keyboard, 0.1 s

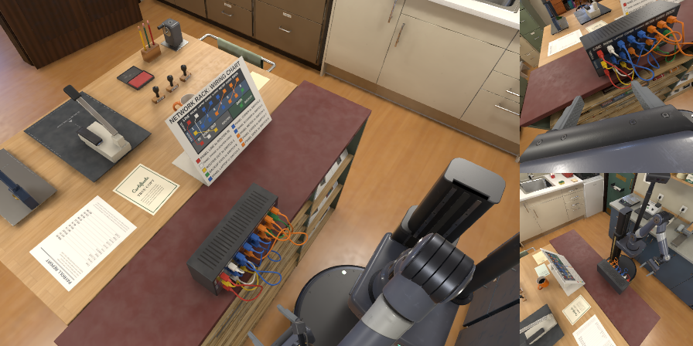R 24 973 213, -56 52 64, 75 -1 66, 90. Base. Camera 2005, 0 82 58, 100 0 0

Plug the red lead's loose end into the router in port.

-
